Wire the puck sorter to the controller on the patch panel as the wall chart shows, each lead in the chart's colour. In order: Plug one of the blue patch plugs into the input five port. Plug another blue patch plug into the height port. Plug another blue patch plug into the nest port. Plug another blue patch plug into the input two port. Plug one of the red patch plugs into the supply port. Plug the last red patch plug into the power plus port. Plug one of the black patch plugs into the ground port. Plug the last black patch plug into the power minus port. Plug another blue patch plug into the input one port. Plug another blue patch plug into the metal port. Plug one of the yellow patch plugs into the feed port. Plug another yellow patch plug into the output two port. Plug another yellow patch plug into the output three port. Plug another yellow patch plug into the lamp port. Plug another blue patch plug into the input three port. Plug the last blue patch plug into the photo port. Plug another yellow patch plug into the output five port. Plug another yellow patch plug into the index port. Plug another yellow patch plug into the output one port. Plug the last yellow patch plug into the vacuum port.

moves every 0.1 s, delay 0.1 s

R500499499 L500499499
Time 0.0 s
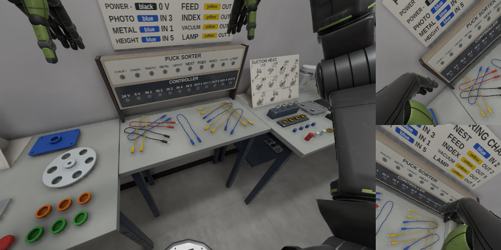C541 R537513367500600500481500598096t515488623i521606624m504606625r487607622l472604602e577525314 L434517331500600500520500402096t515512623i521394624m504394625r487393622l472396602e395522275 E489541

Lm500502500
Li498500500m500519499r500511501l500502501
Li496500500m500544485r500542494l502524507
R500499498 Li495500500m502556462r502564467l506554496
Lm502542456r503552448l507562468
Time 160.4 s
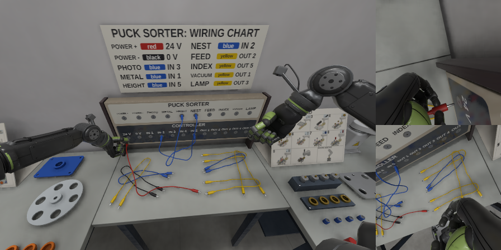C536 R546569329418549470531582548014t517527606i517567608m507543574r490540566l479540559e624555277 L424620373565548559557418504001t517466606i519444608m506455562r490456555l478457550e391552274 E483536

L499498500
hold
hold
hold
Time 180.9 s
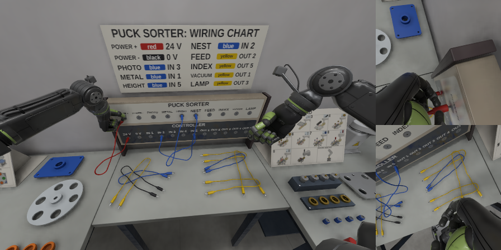C536 R546569329418549470531582548014t517527606i517567608m507543574r490540566l479540559e624555277 L424588376550565557576436507001t517466607i518445609m507455563r490457556l478458550e396545278 E483536

hold
hold
hold
hold
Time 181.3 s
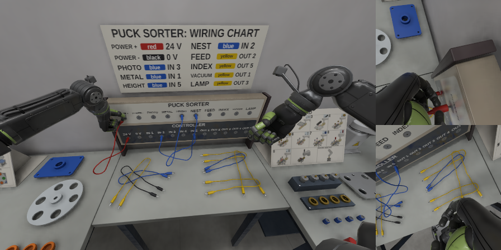C536 R546569329418549470531582548014t517527606i517567608m507543574r490540566l479540559e624555277 L424588376550565557576436507001t517466607i518445609m507455563r490457556l478458550e396545278 E483536

hold
hold
hold
hold
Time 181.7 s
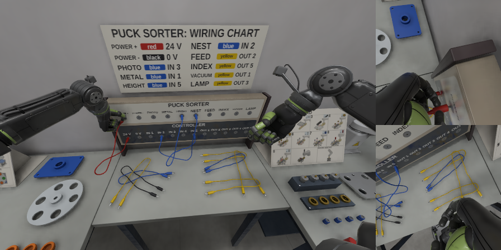C536 R546569329418549470531582548014t517527606i517567608m507543574r490540566l479540559e624555277 L424588376550565557576436507001t517466607i518445609m507455563r490457556l478458550e396545278 E483536

L500498502499499500500
L500498505498497500500
L500497507
L499497509
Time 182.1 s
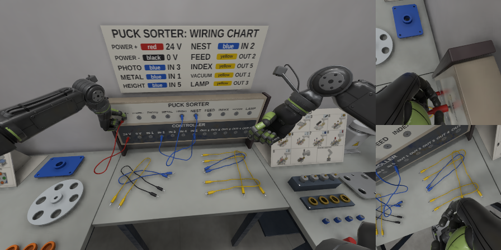C536 R546569329418549470531582549014t517527606i517567608m507543574r490540566l479540559e624555278 L424588378548567557576436510001t516465607i518444609m507455563r490457556l478458550e399545280 E483536

L498499509
L498500507
L499500506
L500499506
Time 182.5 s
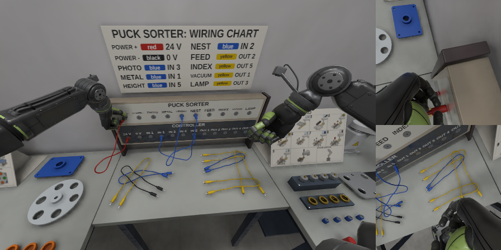C536 R546569330418549470531582549014t517527606i517567608m507543574r490540566l479540559e624555279 L424588380548567557576436510001t515465606i518444610m507455563r490457556l478458550e400546282 E483536

L500498506
L499497507
L498498507
L499499506
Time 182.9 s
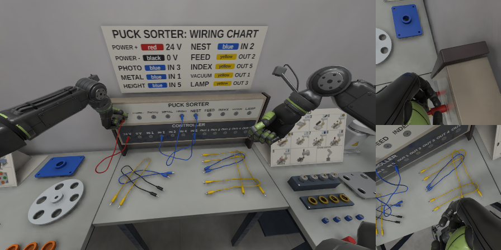C536 R546569330418549470531582549014t517527606i517567608m507543574r490540566l479540559e624555279 L424588380548567557576436510001t514465606i518444610m507455563r490457556l478458550e401546282 E483536

L499499501
L499499498
L500499497
hold
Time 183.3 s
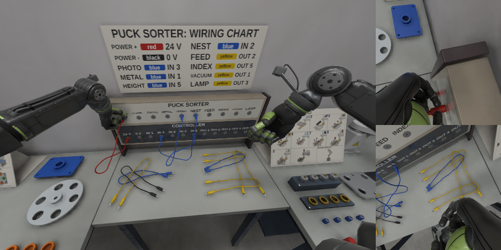C536 R546569330418549470531582548014t517527606i517567608m507543574r490540566l479540559e624555278 L424588379548566557576436510001t515465606i518444610m507455563r490457556l478458550e400546280 E483536

L500499498
hold
hold
L500499498t504484490i504518487
Lt503488494i503514491m500500499
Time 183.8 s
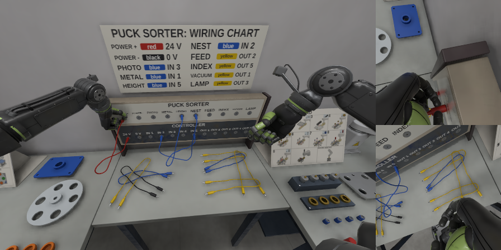C536 R546569329418549470531582548014t517527606i517567608m507543574r490540566l479540559e624555277 L424588379548566557576436510001t515465606i519444610m507455563r490457556l478458550e399546280 E483536

Lt503491496i502510493
Lt502493497i502508495
L500499499t501498499i501503499m500500501
Lt500501500i500499500m500500501
Lt500504501i499497500
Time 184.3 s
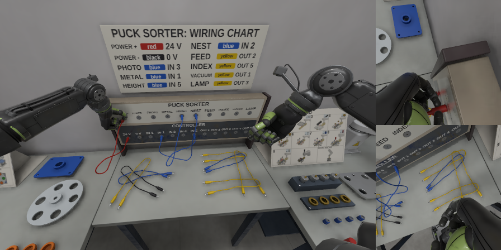C536 R546569329418549470531582548014t517527606i517567608m507543574r490540566l479540559e624555277 L424588379548566557576436510001t516466606i519444610m507455563r490457556l478458550e399546280 E483536

L500499499t500506501i499495499
Lt500511499i498487498m500501505r500502504l500502504
Lt501505501m500502507l500501503
Lt501501499i499494499m500502507r500502507l501502506
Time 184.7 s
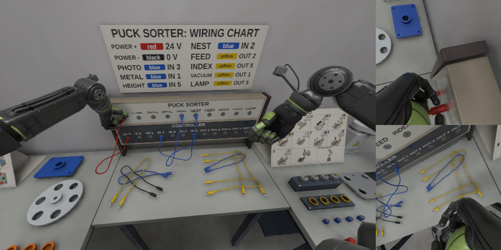C536 R546569329418549470531582548014t517527606i517567608m507543574r490540566l479540559e624555277 L425588379548566557576436510014t516474607i517435608m507455565r490458558l478459552e400546280 E483536

Lt501499500m499500506r500500504l500501502
L497497497t501499499m499500504r500500502l501502503
L495494494t500502500i500499500m500500503r500500502l501501503
L494489487500500501500e492491492
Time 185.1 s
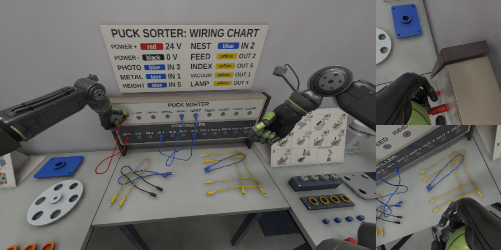C536 R546569329418549470531582548014t517527606i517567608m507543574r490540566l479540559e624555277 L424587378548566557576436510015t517474606i517432608m506457573r490459563l479462557e399545279 E483536

L493485479500500503500t500503500i500498500m500500501r500500502e487487487
L493479468500503505500t500502500r500500502e481485480
L494476458499506506500l500499501e476485473
L497473450500512507500r500501501e474485468
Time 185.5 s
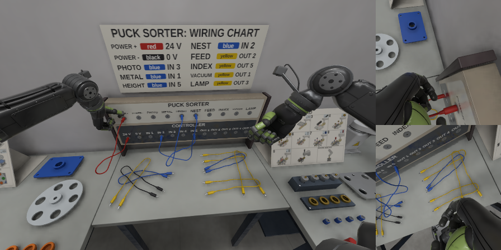C536 R546569329418549470531582548014t517527606i517567608m507543574r490540566l479540559e624555277 L422580368546569556580440508018t517477606i517430608m506457574r490459565l479461559e390539270 E483536

L501470446500518508500
L504472443500523509500
L507475444501528509500t500499500
L512486453502531508500
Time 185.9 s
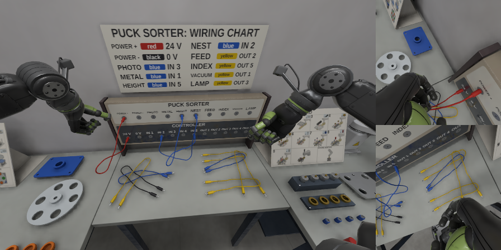C536 R546569329418549470531582548014t517527606i517567608m507543574r490540566l479540559e624555278 L423568342552575541585452479019t517477607i517430608m506457574r490460566l479461559e379535254 E483536

L517498465503534508500i500501500e486504476
L522513481505536509500
L526523494507537508500
L529532500508538507500t500497499i500503499m500500499r500500499l500500499
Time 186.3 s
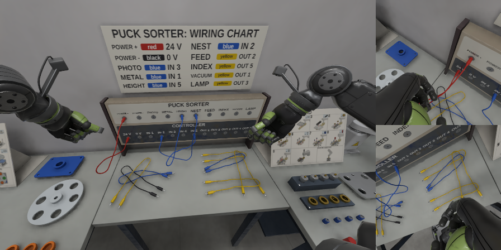C536 R546569330418549470531582548014t517527606i517567608m507543574r490540566l479540559e624555278 L433573333557580518568466436017t517476607i517431608m506457574r490460566l479461559e375539248 E483536

L530534502509538506500t500500499i500501500m500500501r500500501l500501500
L529537501510537505500t500498499i500503499m500500499r500500499l500500499e500522508
L527540501510536503500t500501500i500500501m500500501r500500501l500500501e501523509
L522547498510533501500t500498500i500502499m500500499r500500499l500499500e500528507
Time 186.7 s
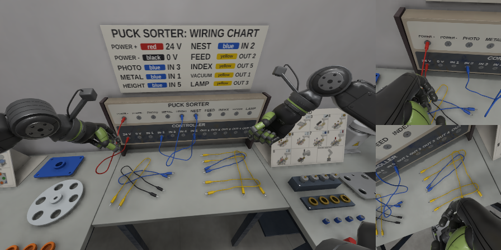C536 R546569329418549470531582548014t517527606i517567608m507543574r490540566l479540559e624555278 L444587332555584499531479407015t517474606i517433607m506457574r490460565l479461559e375548251 E483536

L517554495509530500500t500501501i500500501m500500501r500500501l500500501e500533505
L510561491508526499500t500499501i500500499e500534501
L505565489507523499500t500501500
L503565489507521498500t500499500i500500499
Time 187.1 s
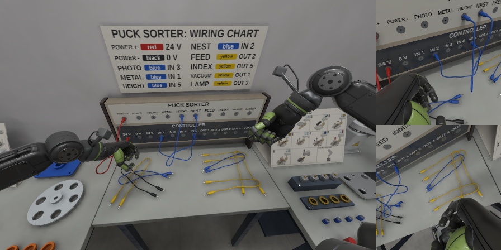C536 R546569329418549470531582548014t517527606i517567608m507543574r490540566l479540559e624555277 L450611330551585486489491401015t517474607i517433608m506457574r490460566l479461560e375563252 E483536

L504561489506520498500i500500501
L505553490505516498500
L506544492504511499500
L505530494503506500500
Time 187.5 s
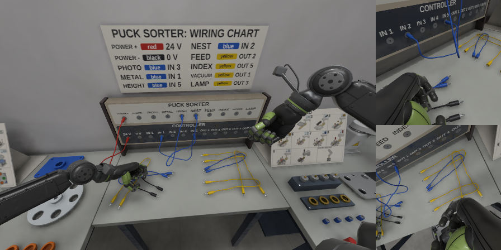C536 R546569329418549470531582548014t517527606i517567608m507543574r490540566l479540559e625555278 L453636326549585479464498407014t517473606i517432608m506457574r490460566l479461560e378578253 E483536

L503516495501503500500
L501506497
hold
hold
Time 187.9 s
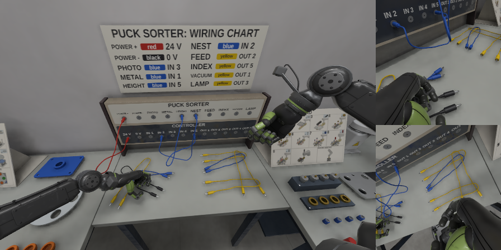C536 R546569329418549470531582548014t517527606i517567608m507543574r490540566l479540559e624555278 L454642324548585479460500408014t517473606i517432608m506457574r490460566l479461560e379581253 E483536

hold
L506505497502500499500e501501502
L512512495503499499500
L514516494503499499500
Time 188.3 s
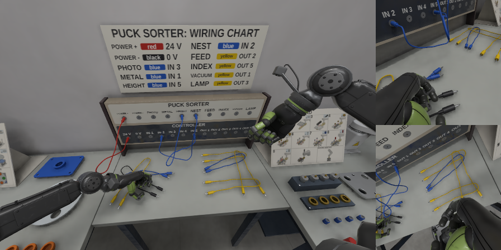C536 R546569329418549470531582548014t517527606i517567608m507543574r490540566l479540559e624555278 L457645324549585481460502408014t517473606i517432608m506457574r490460566l479461560e380581254 E483536

L512516495503499499500
L508514496502500499500
L503511497
L499506496498500501500
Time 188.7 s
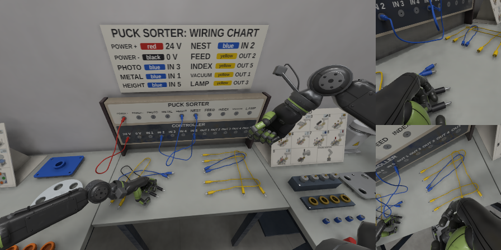C536 R546569329418549470531582548014t517527606i517567608m507543574r490540566l479540559e624555278 L460652322550585483461504408014t517473606i517432608m506457574r490460566l479461560e381585254 E483536

L497503493496499502500
L498501494497500502500i500500499
hold
L499499499499500500500
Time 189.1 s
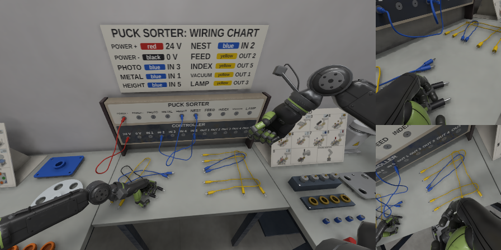C536 R546569329418549470531582548014t517527606i517567608m507543574r490540566l479540559e624555278 L460652321548585480461500408014t517473606i517432608m506457574r490460566l479461560e381584254 E483536

Lt501496500i501505500
hold
hold
Lt500498500i500505500
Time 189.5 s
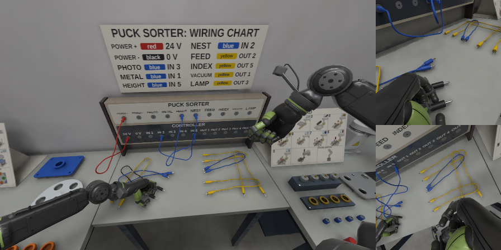C536 R546569329418549470531582548014t517527606i517567608m507543574r490540566l479540559e624555278 L460652321548585479461500408008t518470606i518437608m506457574r490460566l479461560e381584254 E483536

Lt500498500i500505500
Li500505500
Lt500497500i501505500
Lt500497500i501505500
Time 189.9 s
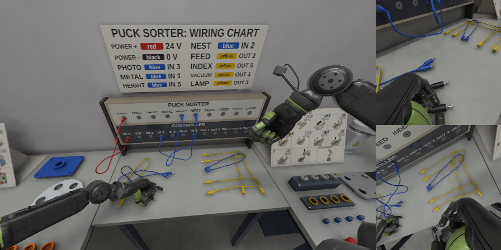C536 R546569329418549470531582548014t517527606i517567608m507543574r490540566l479540559e624555278 L460652321548585479461500408003t518467606i518442608m506457574r490460566l479461560e381584254 E483536

Lt500498500i500500499
Lt501494497i501507496m500500499r500500499l500500499
Lt501487493i502513492m500500497r500500497l501500497
L500498499t502483489i504518489
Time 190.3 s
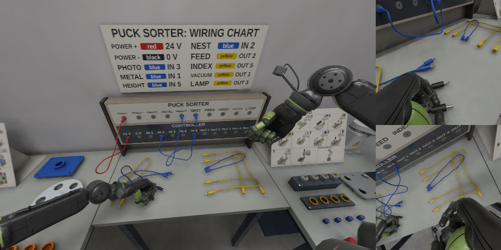C536 R546569329418549470531582548014t517527606i517567608m507543574r490540566l479540559e624555278 L460652321548585479461500408000t518465606i520444607m506457573r490460565l479461559e381584254 E483536

L500495499t502483490m500500497r500500497
L500492498i501516490m500500497r500500497l501500497
L500490498m500500497r500500497
L500486498m500500497r500500497
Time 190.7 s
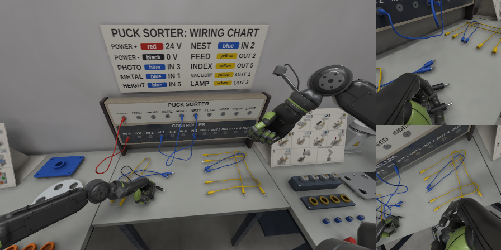C536 R546569329418549470531582548014t517527606i517567608m507543574r490540566l479540559e624555278 L460650321548585479461500408000t518465606i519444608m506457569r491460561l480461555e380583254 E483536

L500482499m500500497r500500497l500500498
L500487500
L500495499m500500497r500499497l500500498
hold
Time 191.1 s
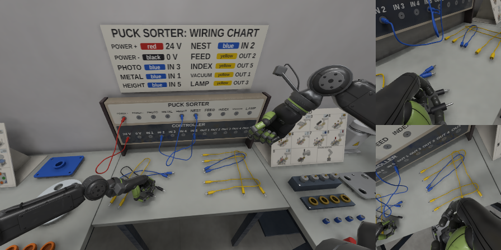C536 R546569329418549470531582548014t517527606i517567608m507543574r490540566l479540559e624555278 L460645321548585479461500408000t518465606i519444608m506457566r491460558l479461553e380581254 E483536

hold
Lm500499498r499499499l500499499
hold
hold
